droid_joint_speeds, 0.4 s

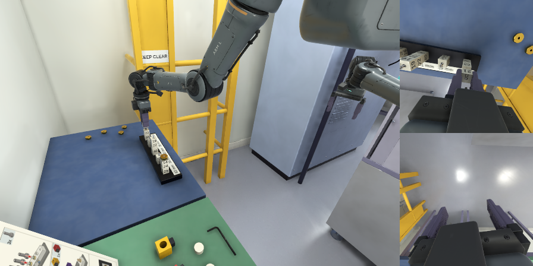R joints -20 8 5 125 32 -108 27, 300 -341 197, 0 0 -100, -87 -50 0, 94. L joints 24 12 31 61 34 -87 41, 463 556 111, 0 -1 -100, 95 31 0, 23. Torso joints 668. Base. Camera -393 458 538, 85 -17 -50, -18 -98 3

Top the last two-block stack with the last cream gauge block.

[0.00, 0.00, 0.00, 0.00, 0.00, 0.00, 0.00, 0.00, 0.04, -0.02, 0.07, -0.13, -0.05, 0.13, 0.00, 0.99, 0.000, 0.000, 0.000, 0.000]
